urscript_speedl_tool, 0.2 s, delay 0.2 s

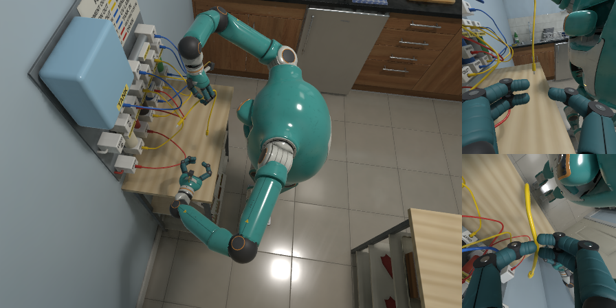R -107 882 721, 11 99 -9, 77 -14 -62, 0, tips 0 -12 129, 12 5 130, -12 5 131. L -132 1084 567, 26 17 95, 94 16 -28, 25, tips 0 22 129, 12 -21 131, -12 -21 130. Base. Camera 2109, 0 88 48, 100 0 0

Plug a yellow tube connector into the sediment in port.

speedl(in_tool([0.000, 0.000, 0.000, 0.00, 0.00, 0.00]), a=5) # right
rq_move(255) # right
set_thumb([0.000, 0.000, 0.000]) # right
set_index([0.000, 0.000, 0.000]) # right
set_middle([0.000, 0.000, 0.000]) # right
speedl(in_tool([0.029, -0.023, 0.125, 0.00, -0.02, -0.04]), a=5) # left
rq_move(205) # left
set_thumb([0.000, 0.000, 0.000]) # left
set_index([0.000, 0.005, 0.000]) # left
set_middle([0.000, 0.006, 0.000]) # left
set_base([0.000, 0.000, 0.00])
